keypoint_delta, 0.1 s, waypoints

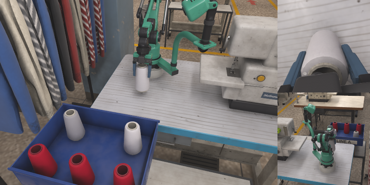R 10 492 758, -5 98 -19, -97 0 23, 55. Camera 610, -1 62 79, 100 1 0

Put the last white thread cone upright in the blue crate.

R500485500490499502509499497
